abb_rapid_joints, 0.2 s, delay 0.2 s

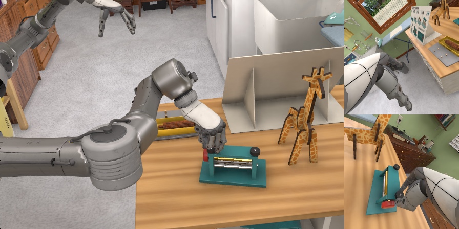R joints 86 42 -80 102 62 -102 125, 704 -125 111, 1 3 -100, 65 -76 -1, 12, tips 15 31 134, 17 69 135, 7 49 67, -11 47 60. L joints 15 82 22 130 82 -96 40, 490 464 266, 0 0 -100, -100 0 0, 104, tips 9 10 133, 25 -112 135, 6 -113 135, -11 -113 131. Torso joints 641. Camera 510 -903 758, 10 83 -55, 98 -17 -8
T_ROB_R: MoveAbsJ [86.2,41.8,-80.1,101.7,61.8,-102.3,125.4], vmax, fine, tool0;
T_ROB_R: g_MoveTo 11.9;
T_ROB_R: Set_thumb [15.3,30.9,134.0];
T_ROB_R: Set_index [16.7,69.4,135.0];
T_ROB_R: Set_middle [7.1,48.7,67.4];
T_ROB_R: Set_ring [-10.7,47.0,60.1];
T_ROB_L: MoveAbsJ [15.3,81.9,22.1,129.5,82.1,-95.7,40.0], vmax, fine, tool0;
T_ROB_L: g_MoveTo 103.7;
T_ROB_L: Set_thumb [8.8,9.9,133.1];
T_ROB_L: Set_index [24.9,-112.5,134.8];
T_ROB_L: Set_middle [6.5,-112.6,135.3];
T_ROB_L: Set_ring [-11.4,-113.3,131.3];
Set_torso [641.1];

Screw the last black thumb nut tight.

T_ROB_R: MoveAbsJ [87.9,32.6,-77.3,85.4,75.7,-117.2,150.6], vmax, fine, tool0;
T_ROB_R: g_MoveTo 0.0;
T_ROB_R: Set_thumb [16.3,44.9,130.1];
T_ROB_R: Set_index [18.0,57.4,131.4];
T_ROB_R: Set_middle [7.1,48.7,67.7];
T_ROB_R: Set_ring [-10.6,47.0,60.1];
T_ROB_L: MoveAbsJ [15.3,81.9,22.2,129.6,82.1,-95.7,40.0], vmax, fine, tool0;
